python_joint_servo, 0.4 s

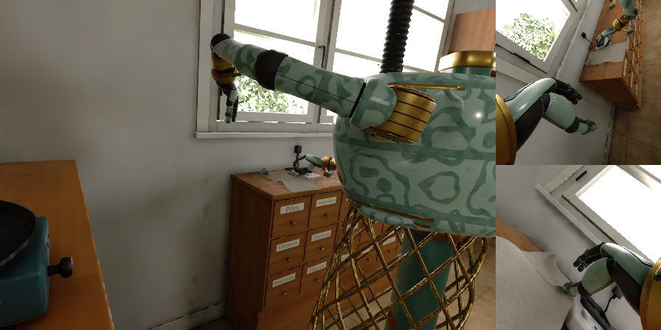R joints 128 86 -47 83 -63 87 13, 230 -546 811, 64 -30 -71, 64 -30 71, 34, tips 13 16 104, 18 62 105, 4 63 105. L joints 105 -7 101 41 114 77 146, 432 -104 1035, 0 1 -100, -9 100 1, 46, tips 13 -9 105, 17 -69 105, 3 -69 105. Torso joints 646. Camera 217 682 1088, 19 -96 -22, -98 -21 7
right.servo_j([2.228, 1.498, -0.828, 1.457, -1.093, 1.515, 0.219])
right.gripper.move(0.034)
right.move_thumb(0.013, 0.016, 0.104)
right.move_index(0.018, 0.062, 0.105)
right.move_middle(0.004, 0.063, 0.105)
left.servo_j([1.840, -0.118, 1.769, 0.718, 1.987, 1.343, 2.545])
left.gripper.move(0.046)
left.move_thumb(0.013, -0.009, 0.105)
left.move_index(0.017, -0.069, 0.105)
left.move_middle(0.003, -0.069, 0.105)
torso.move(0.646)

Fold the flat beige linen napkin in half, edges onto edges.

right.servo_j([2.287, 1.565, -0.746, 1.456, -1.019, 1.390, 0.120])
right.gripper.move(0.035)
right.move_index(0.018, 0.063, 0.106)
left.servo_j([1.841, -0.119, 1.769, 0.719, 1.987, 1.343, 2.546])
left.move_thumb(0.013, -0.010, 0.105)
left.move_index(0.017, -0.068, 0.105)
left.move_middle(0.003, -0.069, 0.106)
